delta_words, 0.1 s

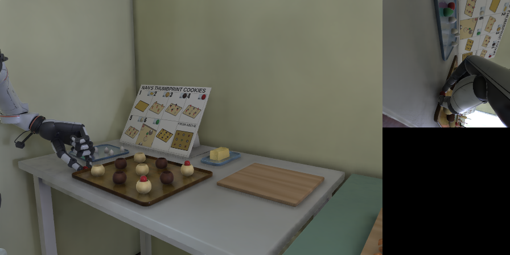R -370 324 1001, 58 64 -51, 66 0 75, 1, tips 22 50 176, 23 83 178, 9 62 103, -14 57 91, -30 56 82. Base. Camera 343, 0 19 98, 100 1 0

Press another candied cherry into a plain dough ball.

R right 1 up 2 close 1t501511497i501490497m500500495r500500496l501501496 B500500500
